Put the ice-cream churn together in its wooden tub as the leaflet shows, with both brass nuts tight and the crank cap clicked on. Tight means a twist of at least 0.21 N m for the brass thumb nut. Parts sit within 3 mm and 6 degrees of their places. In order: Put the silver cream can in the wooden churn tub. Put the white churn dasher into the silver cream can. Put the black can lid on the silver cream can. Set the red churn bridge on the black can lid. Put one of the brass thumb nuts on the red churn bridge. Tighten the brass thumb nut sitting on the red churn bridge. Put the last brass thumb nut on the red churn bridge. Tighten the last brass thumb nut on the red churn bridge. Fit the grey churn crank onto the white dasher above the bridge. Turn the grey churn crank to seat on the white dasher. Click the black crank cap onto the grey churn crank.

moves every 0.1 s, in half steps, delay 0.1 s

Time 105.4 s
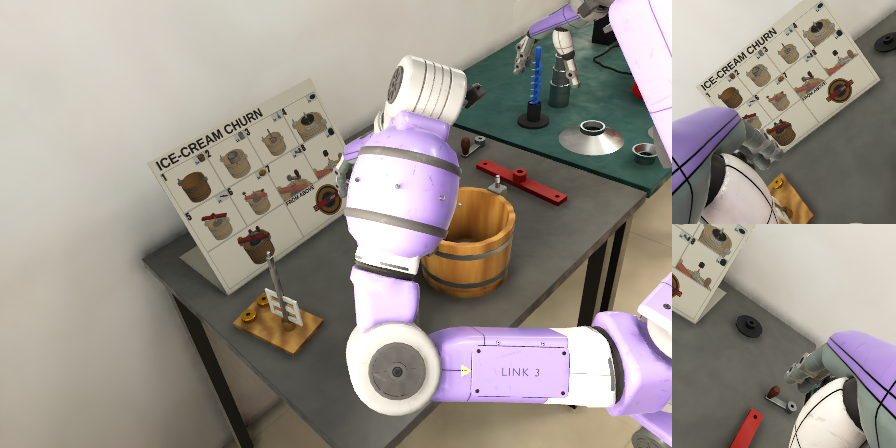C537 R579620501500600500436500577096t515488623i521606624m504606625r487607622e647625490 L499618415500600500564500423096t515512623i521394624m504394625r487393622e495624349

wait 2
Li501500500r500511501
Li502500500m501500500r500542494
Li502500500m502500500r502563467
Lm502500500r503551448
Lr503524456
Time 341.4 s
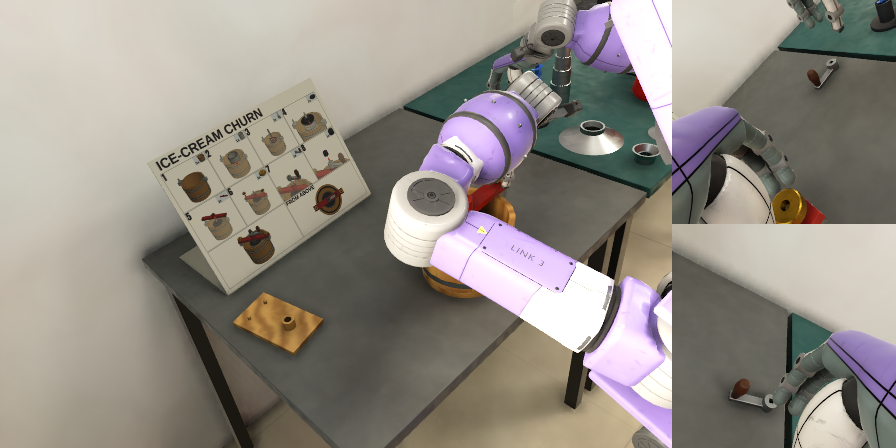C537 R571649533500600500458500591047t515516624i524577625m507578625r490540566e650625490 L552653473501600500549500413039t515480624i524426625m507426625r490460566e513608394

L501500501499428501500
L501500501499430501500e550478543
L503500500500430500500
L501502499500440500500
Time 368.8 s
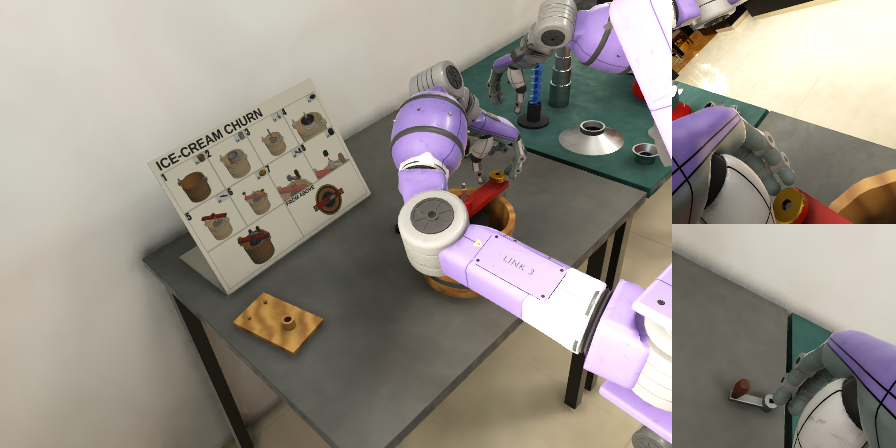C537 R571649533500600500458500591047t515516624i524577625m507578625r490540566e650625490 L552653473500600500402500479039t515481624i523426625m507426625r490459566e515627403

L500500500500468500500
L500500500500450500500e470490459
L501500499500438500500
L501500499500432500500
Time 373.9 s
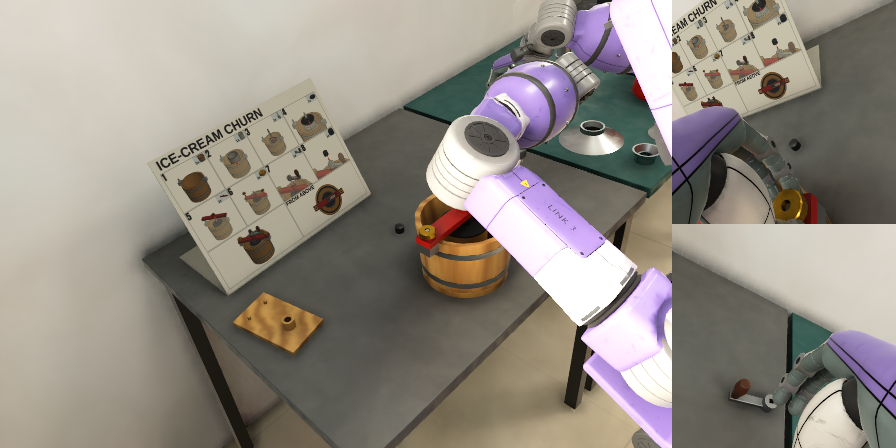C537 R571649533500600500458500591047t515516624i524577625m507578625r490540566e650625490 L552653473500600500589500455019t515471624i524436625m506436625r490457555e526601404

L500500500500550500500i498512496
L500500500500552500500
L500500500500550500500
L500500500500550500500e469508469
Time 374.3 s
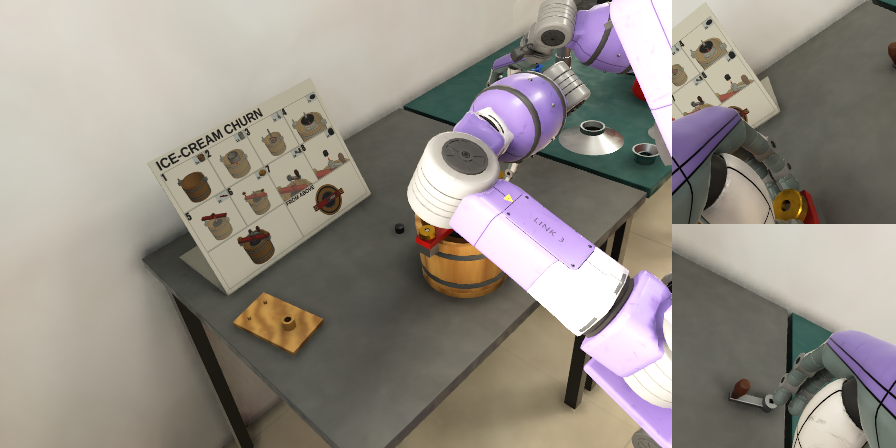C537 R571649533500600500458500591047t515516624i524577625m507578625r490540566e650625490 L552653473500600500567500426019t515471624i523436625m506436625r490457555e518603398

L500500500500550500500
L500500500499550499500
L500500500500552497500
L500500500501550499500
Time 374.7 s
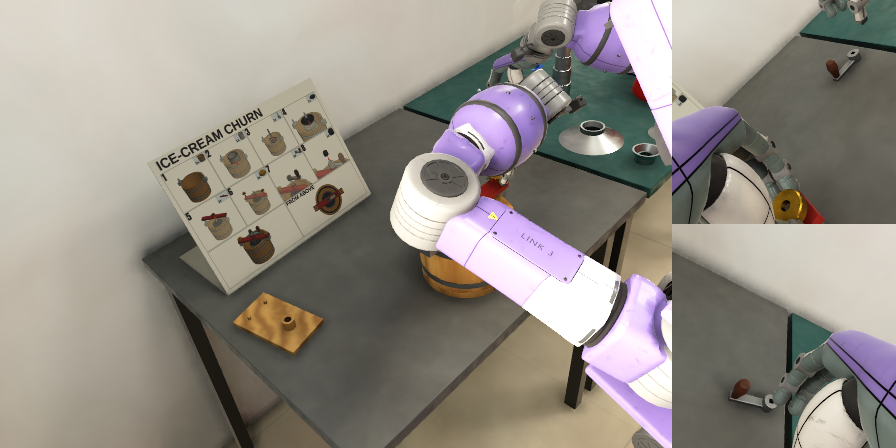C537 R571649533500600500458500591047t515516624i524577625m507578625r490540566e650625490 L552653473500600500535500406019t515471624i523436625m506436625r490457555e511607391

L500500500500550500500
L500500500500550500500e481522482
L500500500500550500500
L500500500500550500500
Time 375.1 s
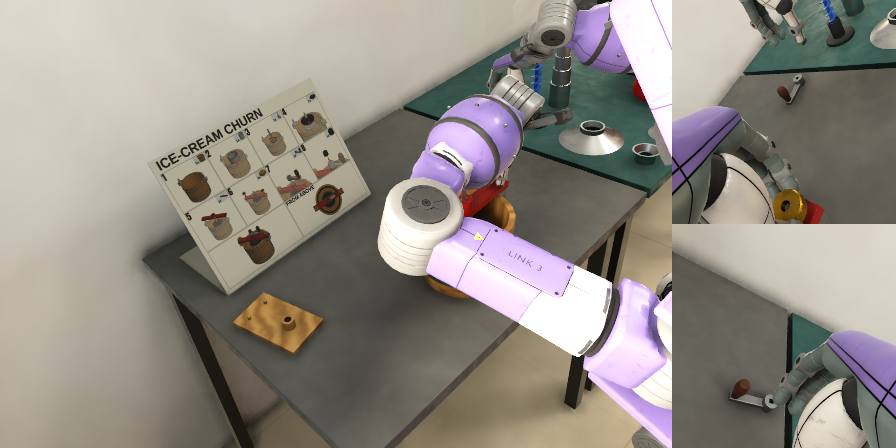C537 R571649533500600500458500591047t515516624i524577625m507578625r490540566e650625490 L552653473500600500499500400019t514471624i523436625m506436625r490457555e507612388

L499500501500552500500t503480493i498511496
L499500501500552500500
L500500500500550500500
L500500500500550500500t502478493e497522506
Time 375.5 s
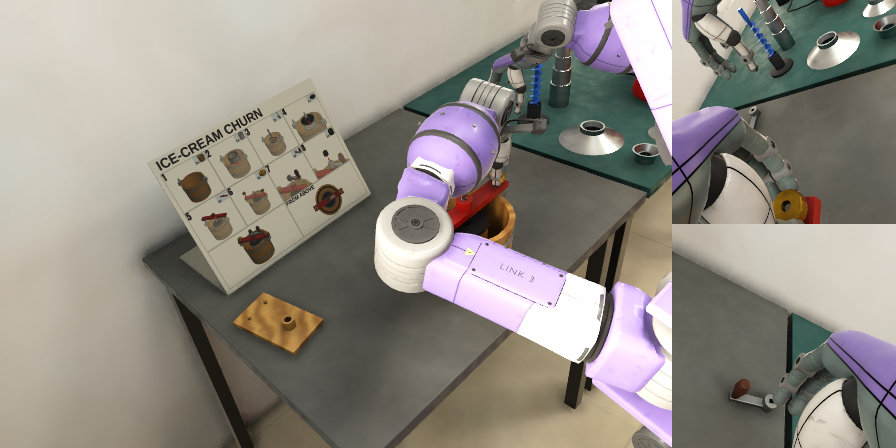C537 R571649533500600500458500591047t515516624i524577625m507578625r490540566e650625490 L552653473500600500458500409019t516471624i523436625m506437624r490457555e505619388

L500500500500550500500t502477492i499512496
L500500500500550500500m499510496
L500500500500550500500
L500500500500550500500t502478492m500509496
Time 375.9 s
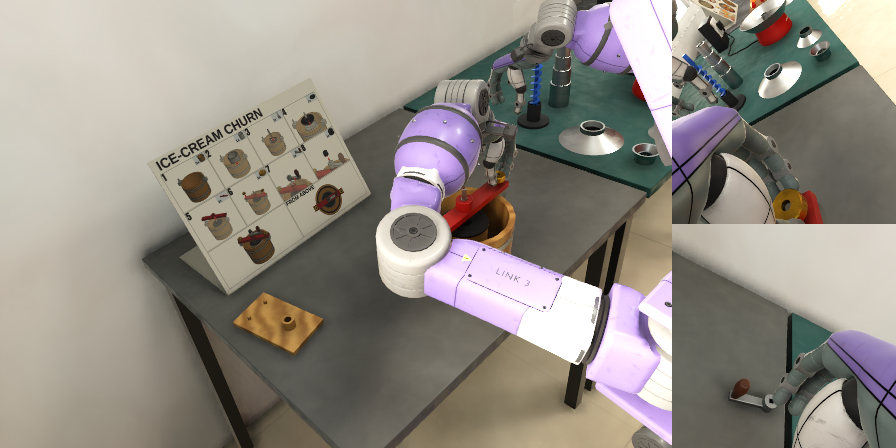C537 R571649533500600500458500591047t515516624i524577625m507578625r490540566e650625490 L552653473500600500428500431019t516470624i524436625m506437624r490457555e506624391

L500500500500550500500
L500500500500550500500e521504533
L500500500500552500500
L500500500500548500500
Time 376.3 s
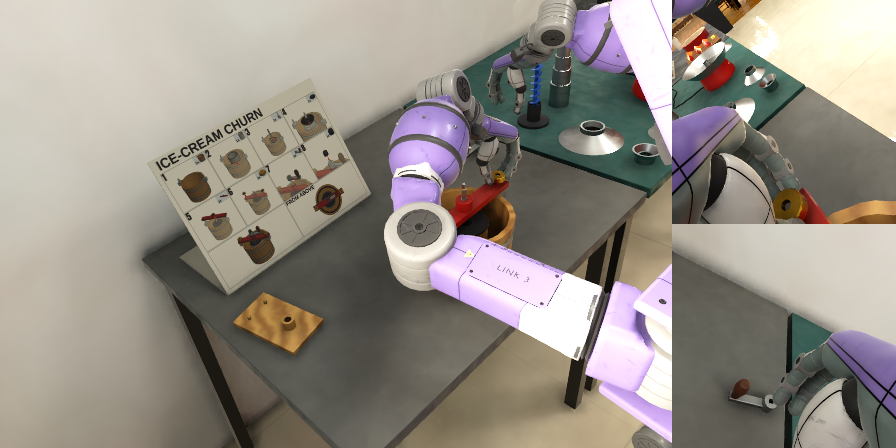C537 R571649533500600500458500591047t515516624i524577625m507578625r490540566e650624490 L552653473500600500409500458019t516470624i524436625m507436624r490457555e510626398

L500500500500540500500
L500500500499528501500t502479493m499509497
L500498500499516501500
hold
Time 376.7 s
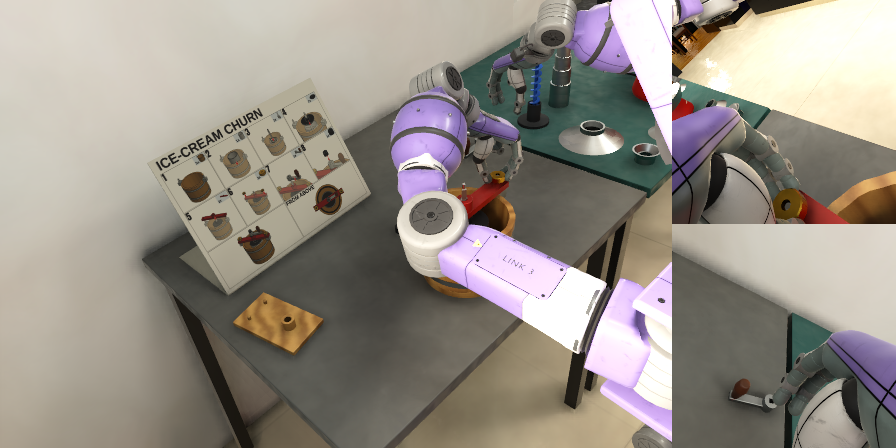C537 R571649533500600500458500591047t515516624i524577625m507578625r490540566e650625490 L552653473500600499402500480019t516470624i524436625m506436625r490457555e515626403

R500500500 L500500500
Lt501480493
Lt501485496i498509498m500506498
Lt500495499i499503499m500502499
Lt500501500i500499500m500499500
Lt500501500m500499500
Lt500501500i500498500m500498500
Lt500502500i500498500m500498500
Lt500506500i500494500m500494500r500501502
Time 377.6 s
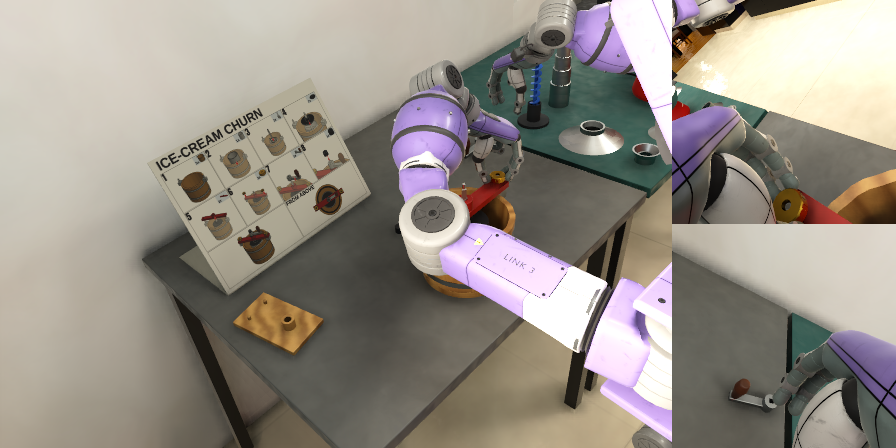C537 R571649533500600500458500591047t515516624i524577625m507578625r490540566e650625490 L552653473500600500402500479024t515473624i524433625m506434625r490457555e515626403

Lt500508500i500493500m500492500r500501505
Lt500506500i500495500r500502507
Lr500502506
Lr500501505
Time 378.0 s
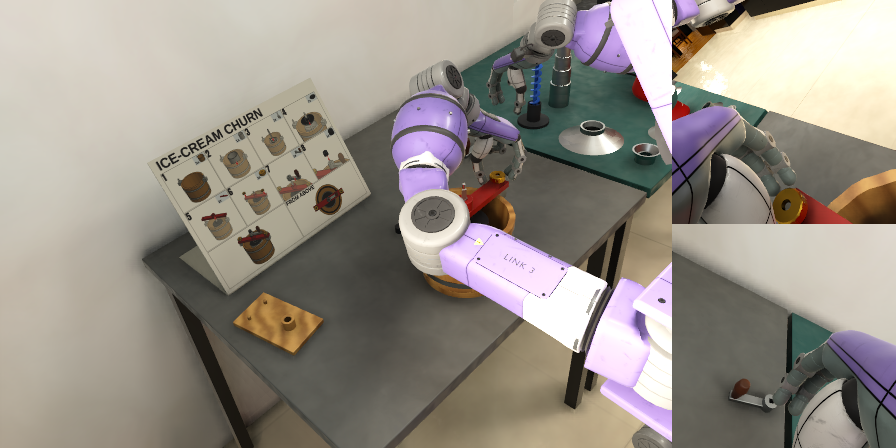C537 R571649533500600500458500591047t515516624i524577625m507578625r490540566e650625490 L552653473500600500402500479039t515480624i524426625m506426625r490459562e515626403

hold
Lr500500502
Lm501500500
Lr500500501
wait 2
L500500500500486500500
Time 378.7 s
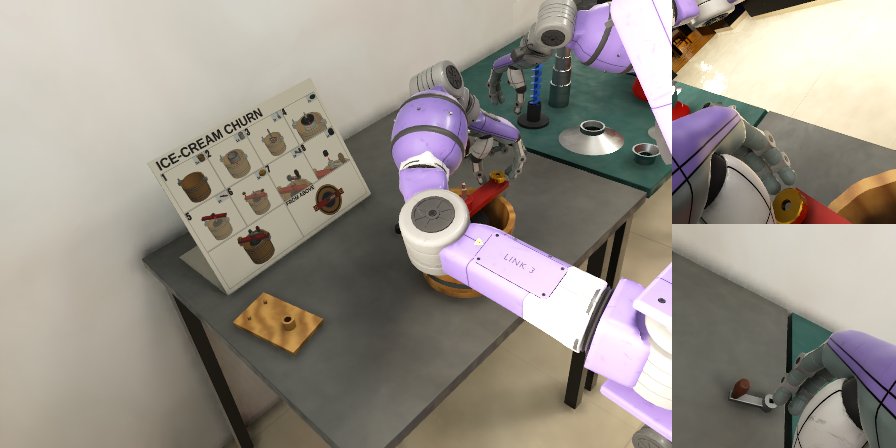C537 R571649533500600500458500591047t515516624i524577625m507578625r490540566e650625490 L552653473500600500402500479039t515480624i524426625m507426625r490460566e515626403

L500500500500468500500
L499500499500450500500
L500500500501436501500e465484452
L500500500503430500500
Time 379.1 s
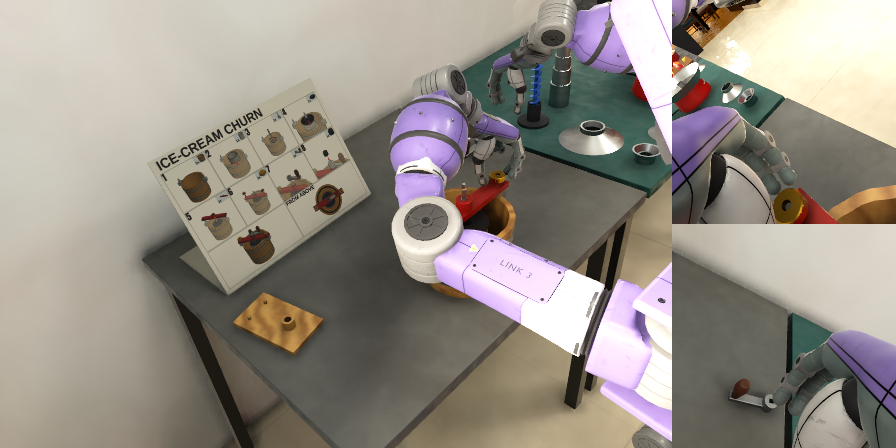C537 R571649533500600500458500591047t515516624i524577625m507578625r490540566e650625490 L552653473500600499411499454039t515480624i524426625m507426625r490460566e509625396

L501500499501428499500
L501500499501428499500
L501498499500432500500e490464469
L500498500500430500500
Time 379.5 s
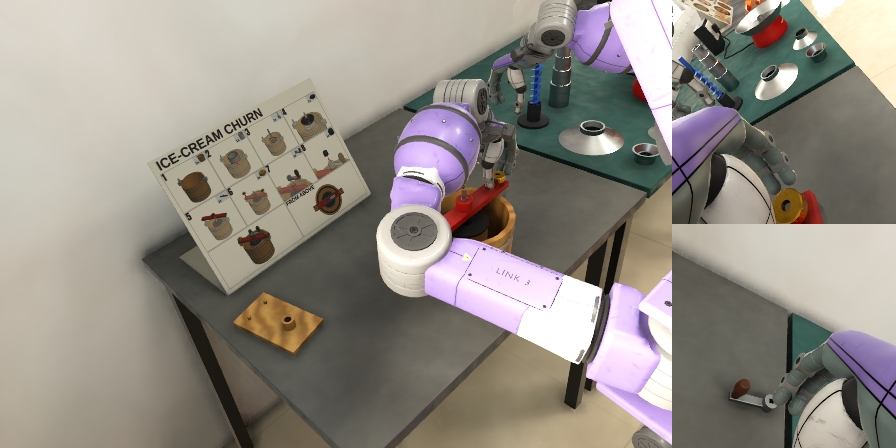C537 R571649533500600500458500591047t515516624i524577625m507578625r490540566e650625490 L552654473499600500446500416039t515480624i524426625m507426625r490460566e505619388

L500500500500428500500
L501502499501430499500e511458497
L501500499501428499500
L501498499500430500500
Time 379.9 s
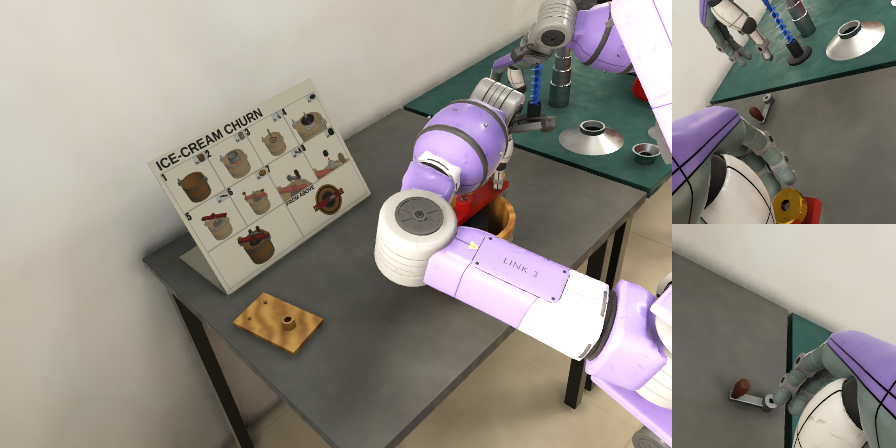C537 R571649533500600500458500591047t515516624i524577625m507578625r490540566e650625490 L552654473500600500496500400039t515480624i524426625m507426625r490460566e507611387

L501498501500430500500e532462527
L501500501500428500500
L500500500500428500500
L500500500500430500500e546472539
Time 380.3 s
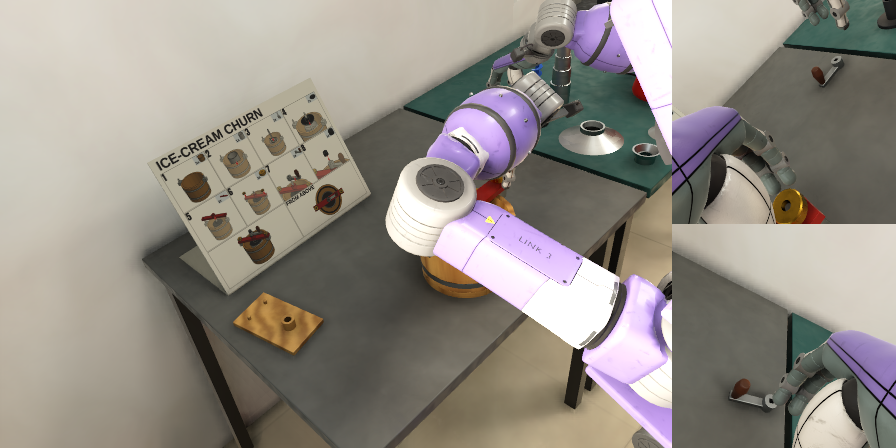C537 R571649533500600500458500591047t515516624i524577625m507578625r490540566e650625490 L552654473500600500547500411039t515480624i524426625m507426625r490460566e515604394

L500500500500430500500
L503500500500430500500
L503500500500432500500
L501500499499444501500
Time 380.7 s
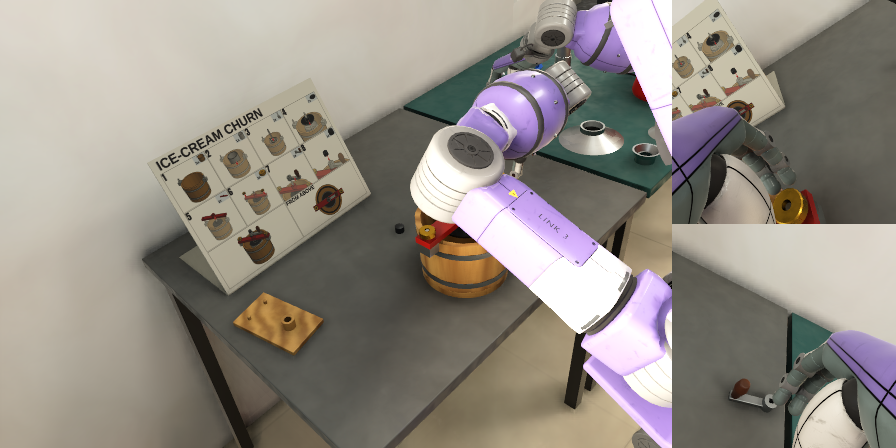C537 R571649533500600500458500591047t515516624i524577625m507578625r490540566e650625490 L552653473500600500584500446039t515481624i524426625m507426625r490460566e525600403

L500500500499460501500
L500500500500480500500
hold
hold
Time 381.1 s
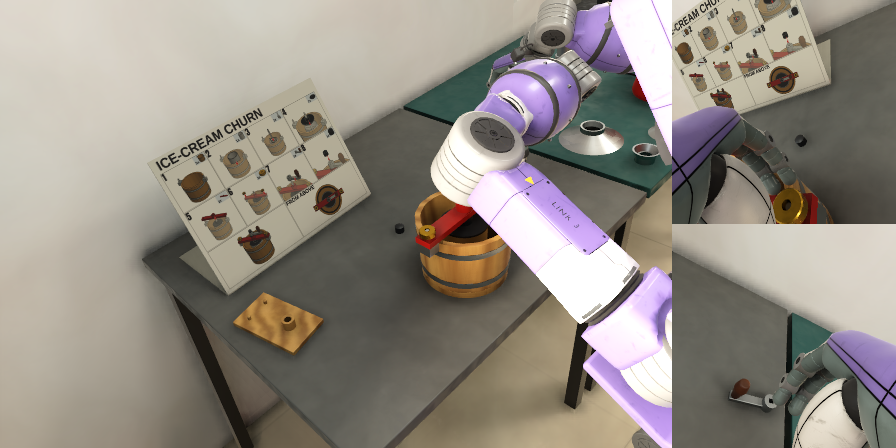C537 R571649533500600500458500591047t515516624i524577625m507578625r490540566e650625490 L552653472500600500595500469039t515480624i524426625m507426625r490460566e529600406

Lt500498500i500502500m500502500
Lt500492500i500508500m500508500
Lt500494500i500506500m500506500
Lt500489498i499505499m499504499r500500499
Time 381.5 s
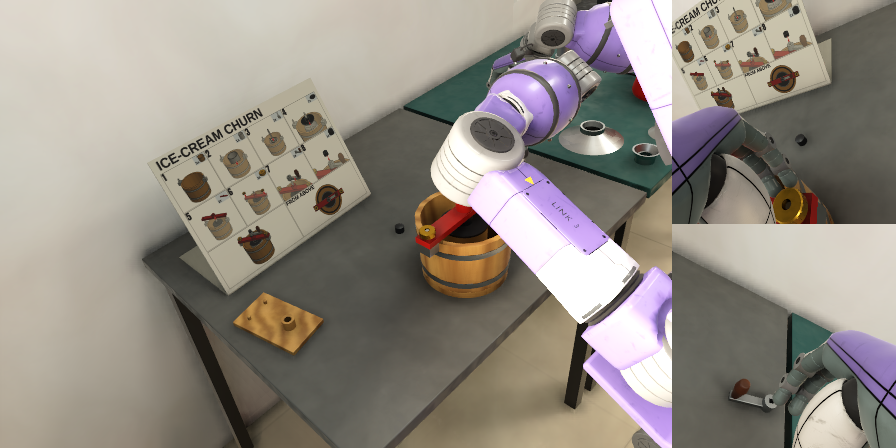C537 R571649533500600500458500591047t515516624i524577625m507578625r490540566e650625490 L552653472500600500595500469028t515475624i524432625m507432625r490460566e529600406

Lt500501500i500501500m500501500r500500501
Lt500499501i500504501m500504501r500500501
Lt500504501i500498501
Lt500500501i500501500m500502500
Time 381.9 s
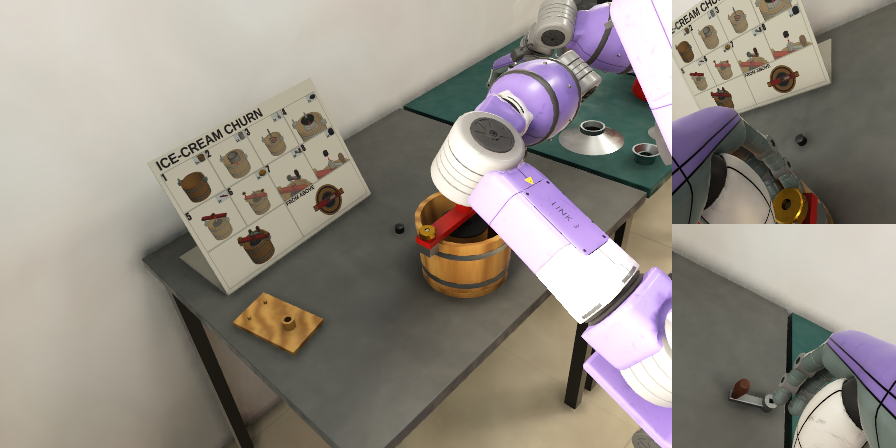C537 R571649533500600500458500591047t515516624i524577625m507578625r490540566e650625490 L552653472500600500595500469025t515474624i524433626m507435626r490460567e529600406

Lt501483495i499509497m499507496r500500498
Lt503468488i498517494m499513493r500500497
Lt503468486i498517494m499514493
Lt502478492i498512496m500510496r500500497
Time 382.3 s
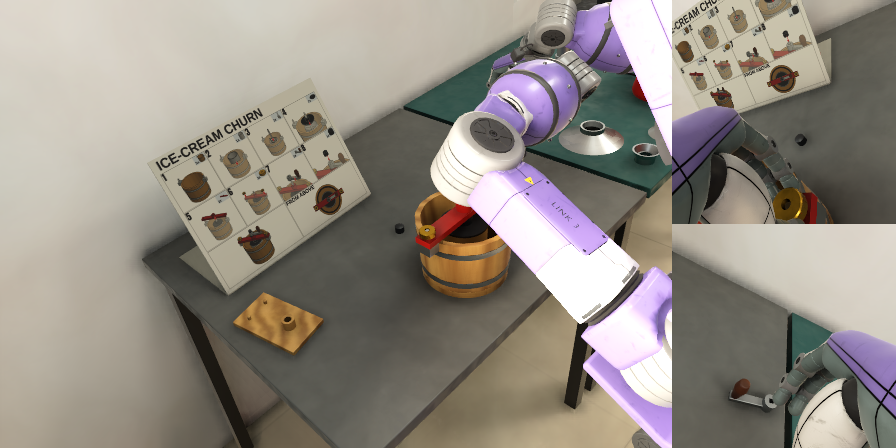C537 R571649533500600500458500591047t515516624i524577625m507578625r490540566e650625490 L552654472500600500595500469018t516469623i524435625m506436624r490460564e529600406

Lt502481494i498511497m500508497r500500497
hold
Lt501482494i498510497r500500497
Lt501483494m500507497
Lt501484495r500499497
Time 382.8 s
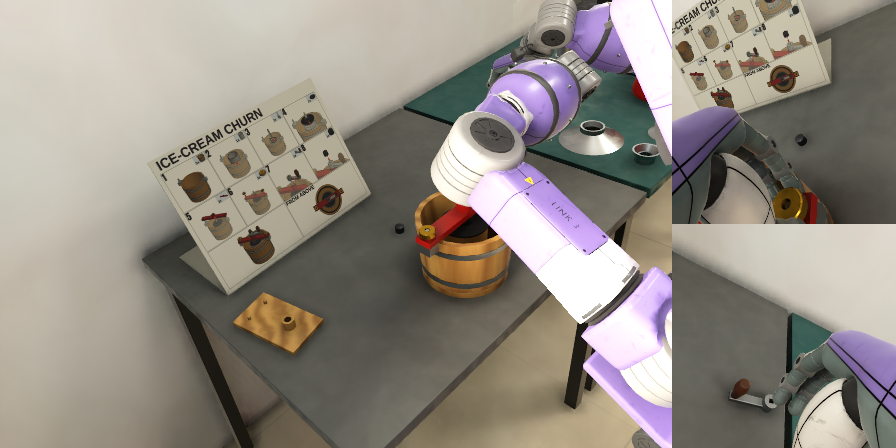C537 R571649533500600500458500591047t515516624i524577625m507578625r490540566e650625490 L552653472500600500595500469019t515470624i524435625m506436624r490460560e529600406

Li498509497r500499497
hold
L500500500i499510497r500499498
Lt501482494
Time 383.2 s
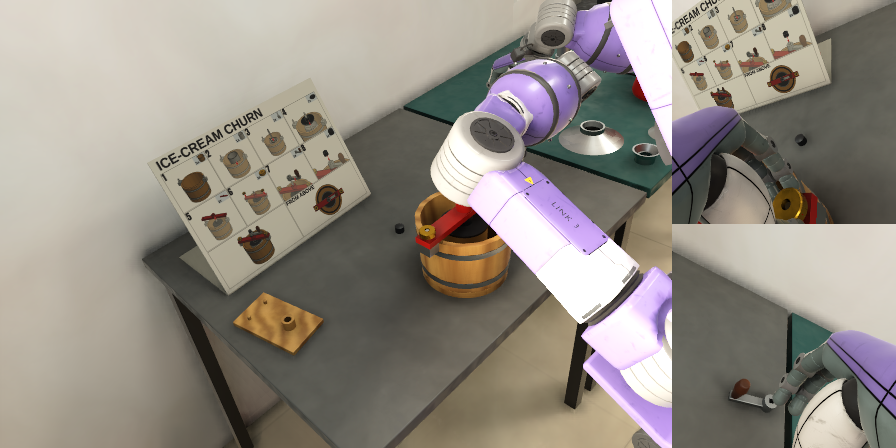C537 R571649533500600500458500591047t515516624i524577625m507578625r490540566e650625490 L552654472500600500595500469019t515470624i524435625m506436624r490458556e529600406

Lt502480493i498511497m500508497r500499499
Lt502478492i498514496m500511496r500499499
Lt502477492
L500500500500510500500t502476492
L500500500500522500500
L499500501500536500500t502478492i497513496m499510496
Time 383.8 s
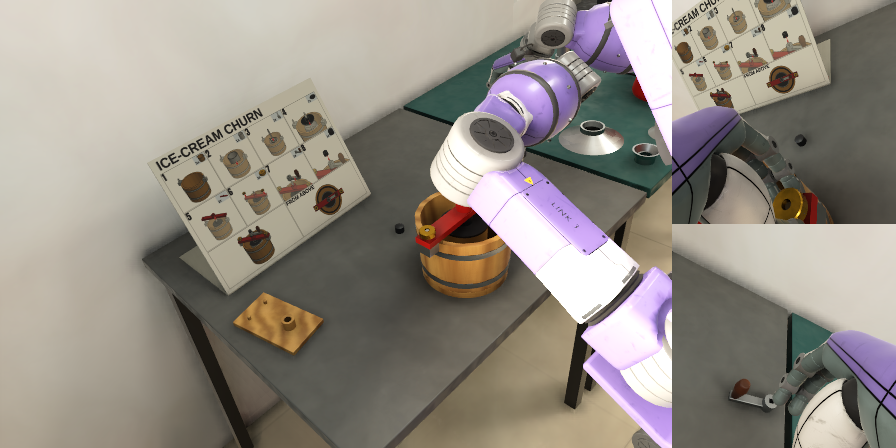C537 R571649533500600500458500591047t515516624i524577625m507578625r490540566e650625490 L552654472500600500593500464019t515470624i525436625m506437624r490457555e527601405

L499500501500546500500t502480493i497512496m499509497
L499500501500550500500t502481494i498511497m500508497
L499500501500550500500t502482495
L500500500500550500500t502483495i498510497m500507498
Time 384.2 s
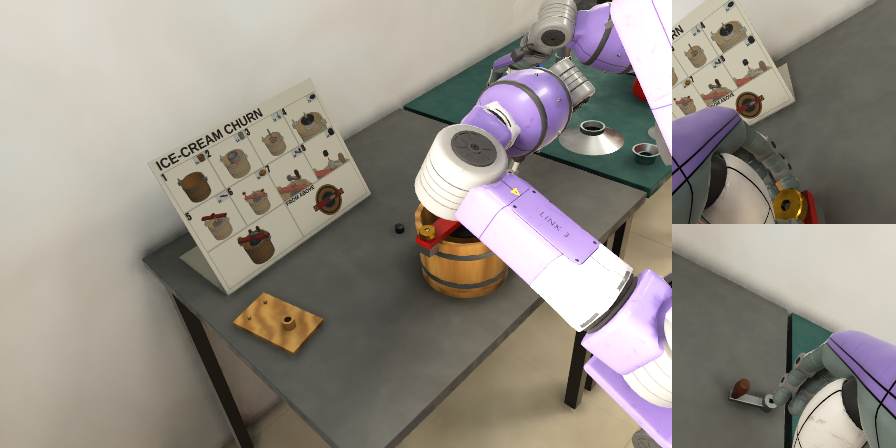C537 R571649533500600500458500591047t515516624i524577625m507578625r490540566e650625490 L552653473500600500577500436019t515471624i524436625m506437625r490457555e520603399

L500500500499550499500i498509497e466514469
L500500500499550499500t502484495m500506498
L500500500500550500500t501485496i499509498
L500500500501550499500i499508498m500505498e470518470
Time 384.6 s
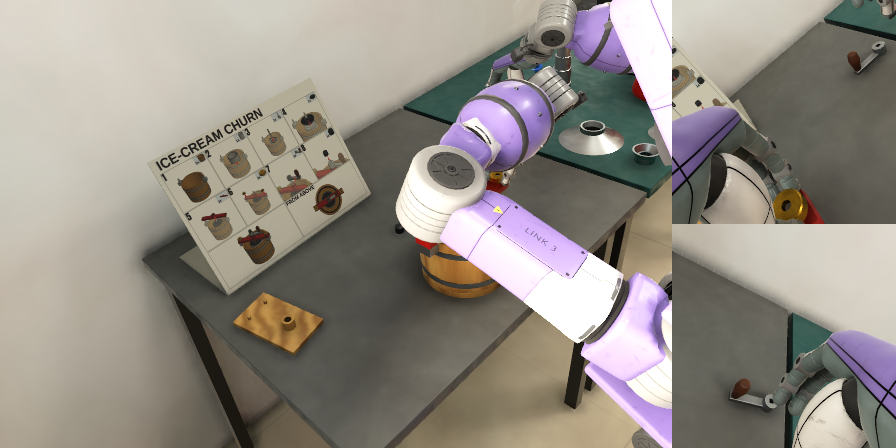C537 R571649533500600500458500591047t515516624i524577625m507578625r490540566e650625490 L552653473500600499548500412019t515471624i524436625m506437625r490457555e513606393

L501500501501550499500
L501500501500552500500t501486496
L500500500500550500500t501487496
L500500500500550500500m500505498
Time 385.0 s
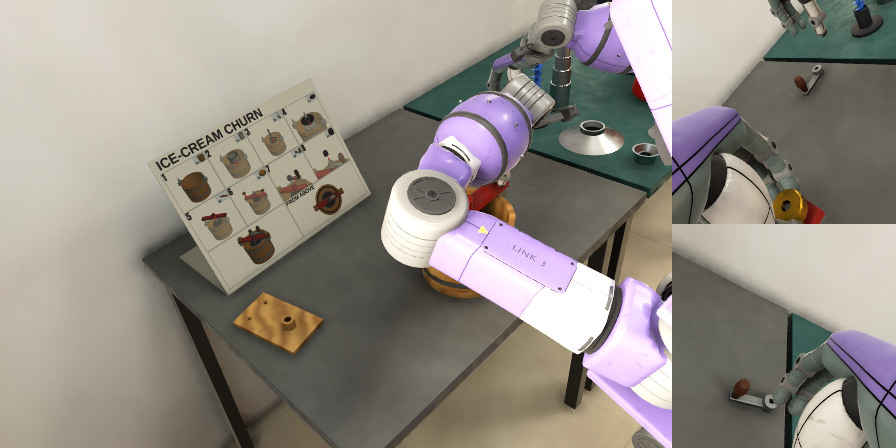C537 R571649533500600500458500591047t515516624i524577625m507578625r490540566e650625490 L552653473500600500513500401020t515471624i524436626m506437625r490457555e508611388

L500500500500552500500
L500500500499550499500t502486496e490520493
L500500500499550499500t502485496i498509497m500506498
L500500500500550500500t502484496
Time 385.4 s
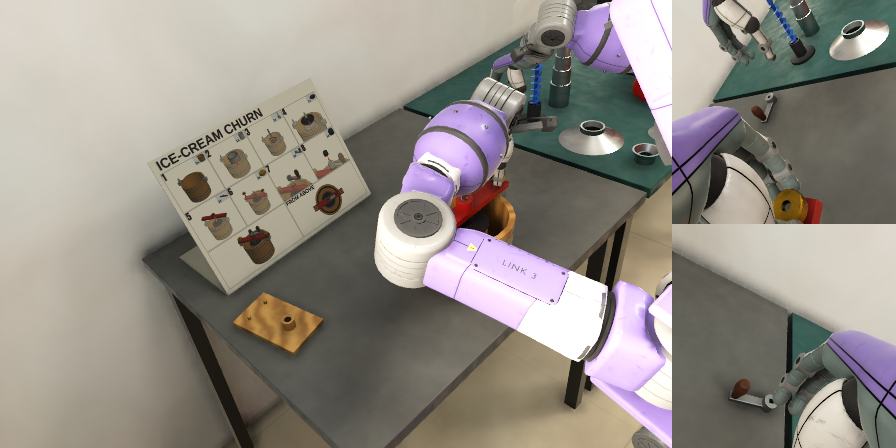C537 R571649533500600500458500591047t515516624i524577625m507578625r490540566e650625490 L552653473500600500471500404020t515471624i524436626m506437625r490457555e505616387

L500500500500550500500
L500500500500552500500t502484495
L500500500500552500500
L500500500500550500500t501485495
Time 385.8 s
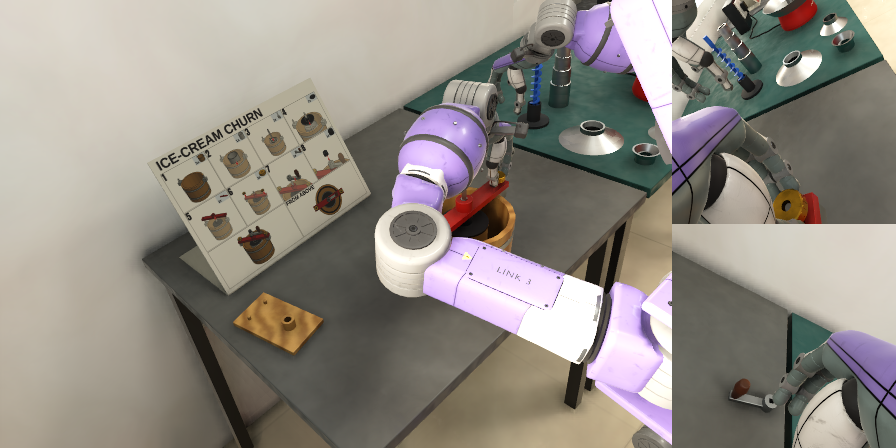C537 R571649533500600500458500591047t515516624i524577625m507578625r490540566e650625490 L552653473500600500442500419020t516471624i523436625m506437625r490457555e506622390

L500500500500550500500t501486496
L500500500500550500500e517510529
L500500500500552500500t501484495i499510497
L500500500501552501500
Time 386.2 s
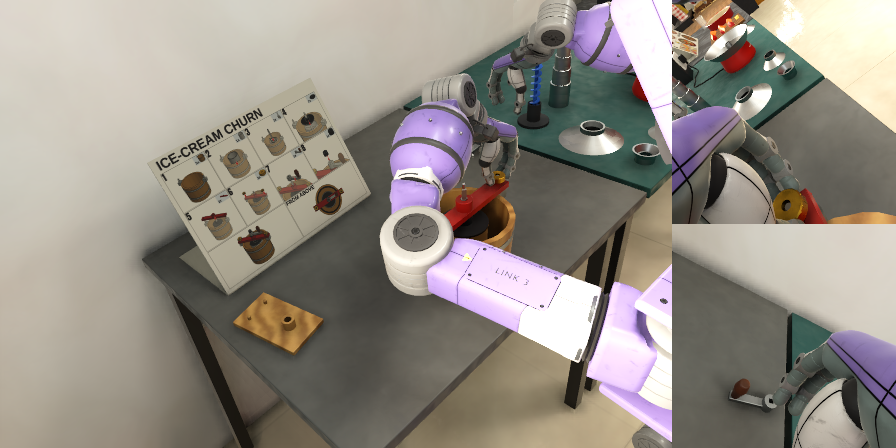C537 R571649533500600500458500591047t515516624i524577625m507578625r490540566e650625490 L552653473500600500416500446020t516471624i523436625m506437625r490457555e509626396

L500500500500548500500
L500500500499540501500
L500500500499528501500
L500500500500516500500
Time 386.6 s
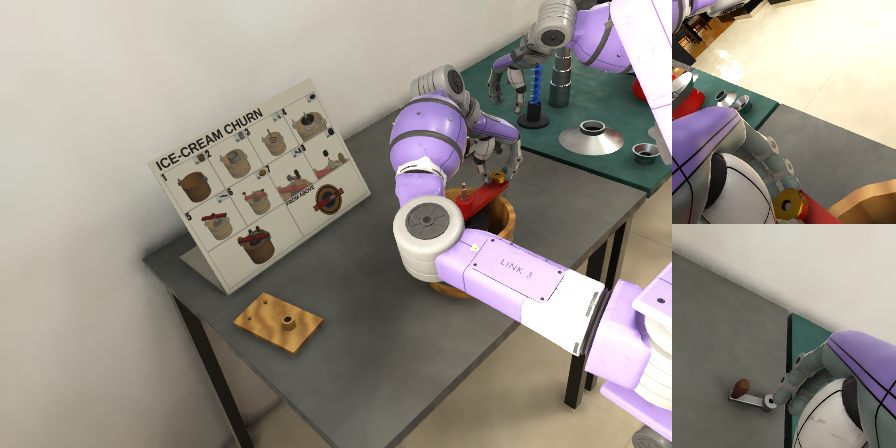C537 R571649533500600500458500591047t515516624i524577625m507578625r490540566e650625490 L552654473500600500403500475019t515471624i524436625m506437625r490457555e514627403

L500500500500506500500
hold
hold
Lt500492498i499505499m500503499
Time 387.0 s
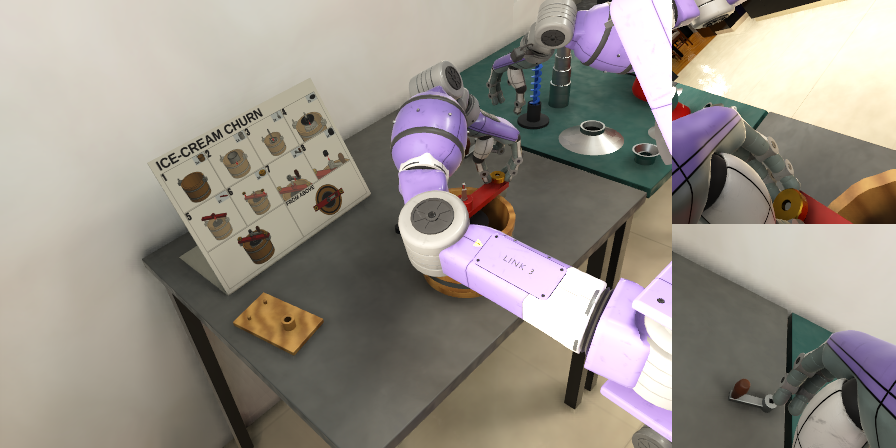C537 R571649533500600500458500591047t515516624i524577625m507578625r490540566e650625490 L552653473500600500402500480021t515472624i524435626m506436625r490457555e515627403

Lt500499500i500500501m500501500
Lt500501500i500499500m500499500
Lt500501500i500499500m500498500
Lt500502500i500498499m500498500
Lt500502500i500497500m500497500
Lt500508500i500492500m500491500r500502504
Lt500506500i500493500m500492500r500501505
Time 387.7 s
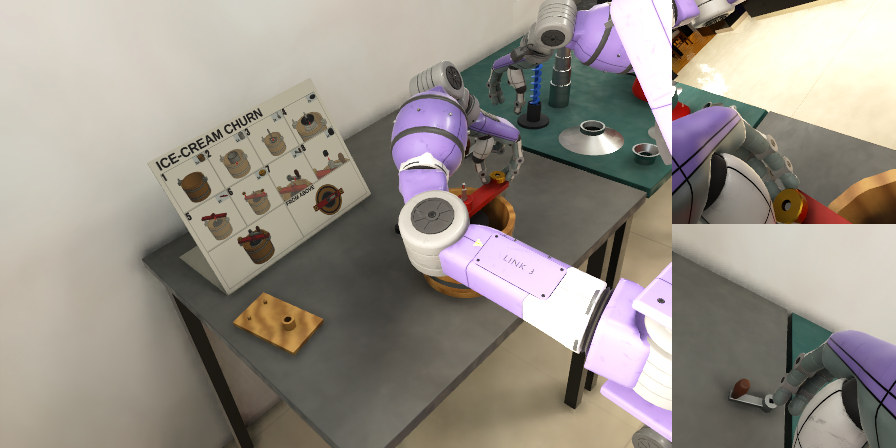C537 R571649533500600500458500591047t515516624i524577625m507578625r490540566e650625490 L552653473500600500402500479029t515476624i524431626m506431625r490458556e515627403

Lt500505500r500501505
Lr500501506
Lr500501505
Lr500501504
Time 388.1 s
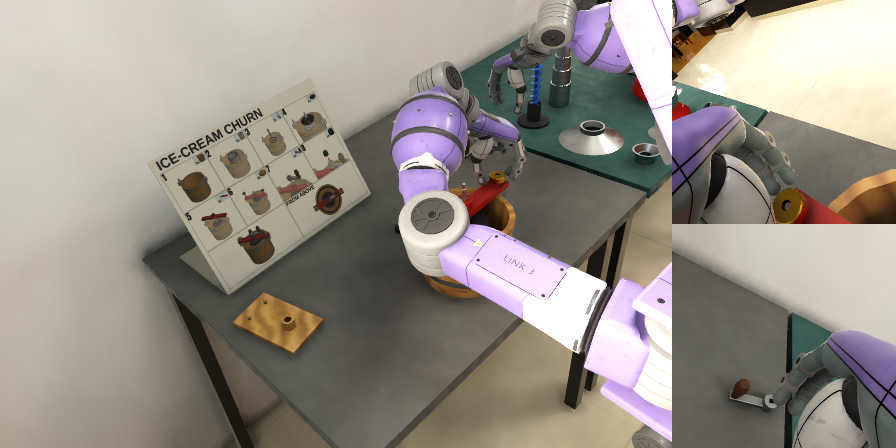C537 R571649533500600500458500591047t515516624i524577625m507578625r490540566e650625490 L552654473500600500402500479039t515480624i524426626m506426626r490459564e515627403

hold
Lr500500501
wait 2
L500500500500486500500
L500500500500468500500e478496474
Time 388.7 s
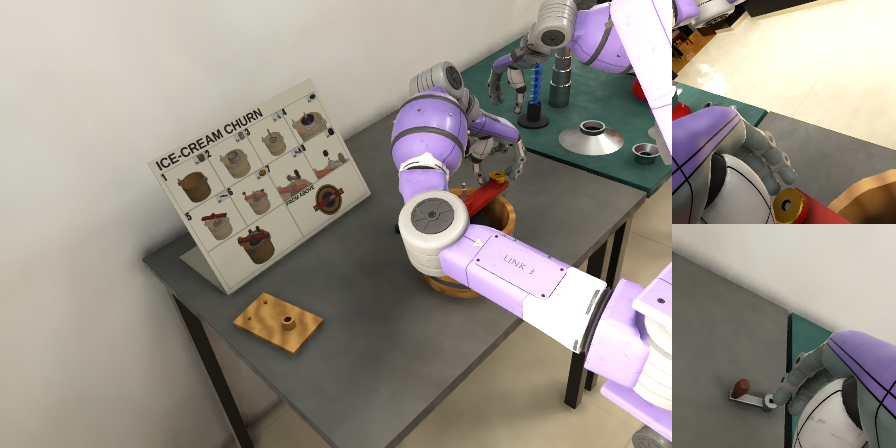C537 R571649533500600500458500591047t515516624i524577625m507578625r490540566e650625490 L552654473500600500404500472040t515480624i524426626m506426626r490460566e514627403

L499500499500450500500
L499500499500438500500
L499500499500430500500e468480449
L501500499500430500500
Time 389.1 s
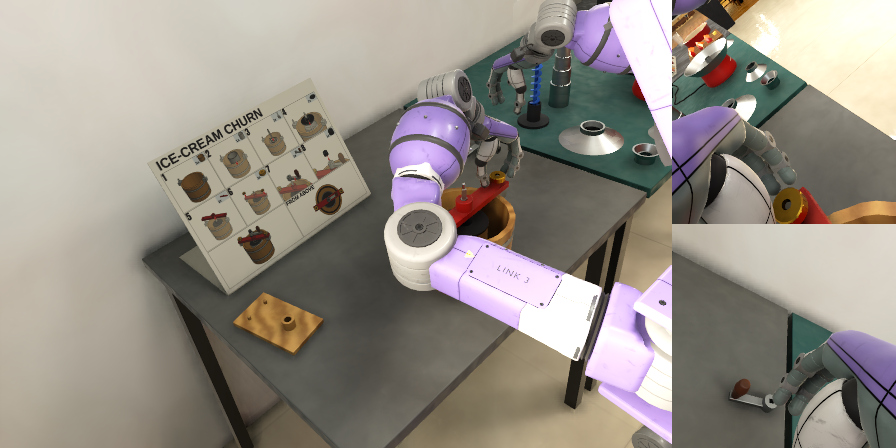C537 R571649533500600500458500591047t515516624i524577625m507578625r490540566e650625490 L552654473500600499422499437040t515481624i524426626m506426626r490460566e507624394

L501498499501430499500
L500500500501428499500
L500500500500428500500
L503500500500428500500e508452491
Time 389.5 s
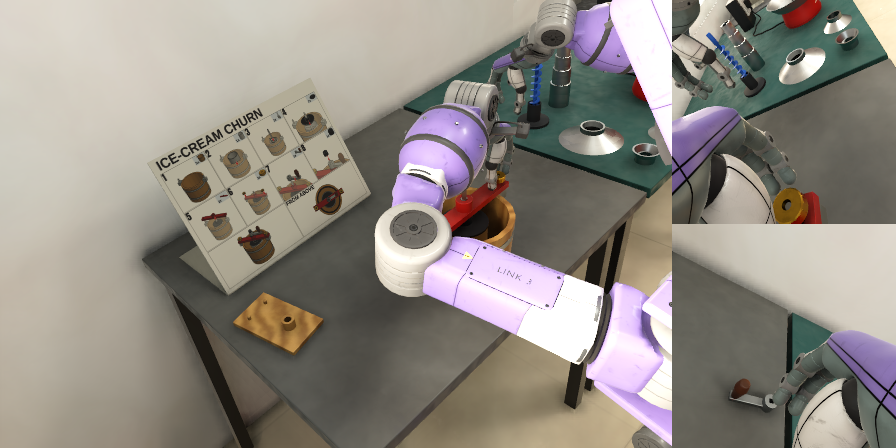C537 R571649533500600500458500591047t515516624i524577625m507578625r490540566e650625490 L552654473500600500464500407040t515481624i524426626m506426626r490460566e505618387

L503498500500430500500
L500498500500430500500
L500500500500428500500
L501500501500428500500e531464525
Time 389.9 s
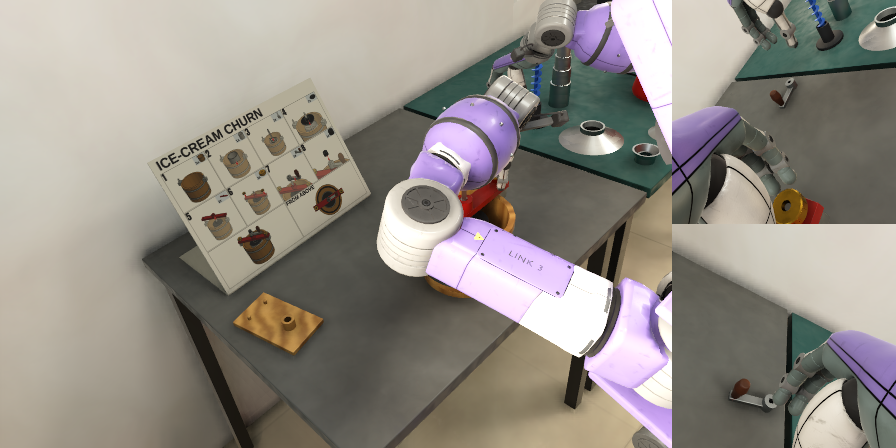C537 R571649533500600500458500591047t515516624i524577625m507578625r490540566e650625490 L552654473500600499515499401040t515481624i524426626m506426626r490460566e509609389

L503500500500430500500
L501500499500428500500e543464533
L501500499500428500500
L500498500500428500500
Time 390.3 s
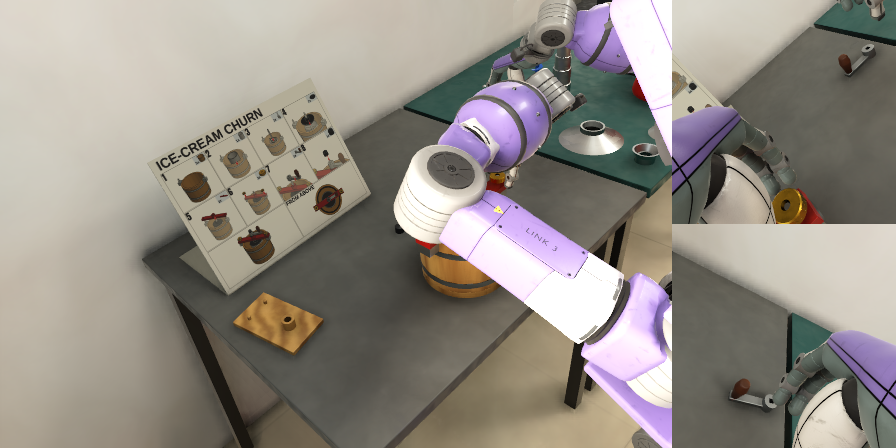C537 R571649533500600500458500591047t515516624i524577625m507578625r490540566e650625490 L552654473500600500563500422040t515481624i524426626m506426626r490460566e517602396

L500500500500428500500
L501500501500430500500
L503500500499444501500
L501500499499462501500
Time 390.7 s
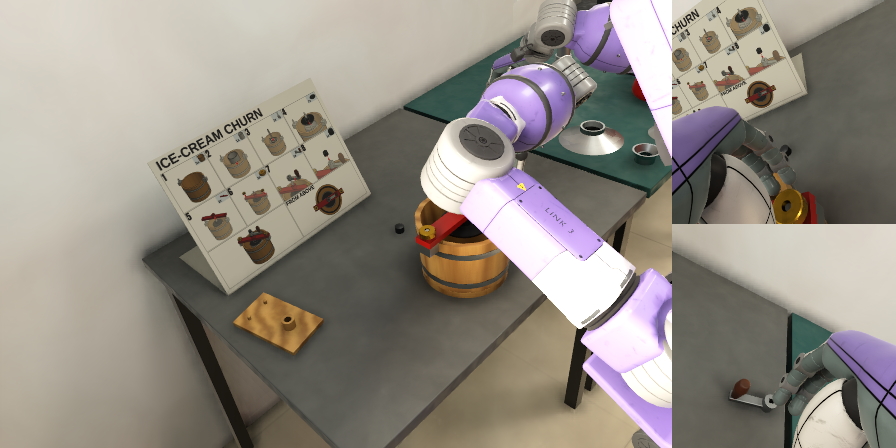C537 R571649533500600500458500591047t515516624i524577625m507578625r490540566e650625490 L552653473501600500592500460040t515481624i524426626m506426626r490460566e527600404

L500500500500478500500
hold
hold
hold
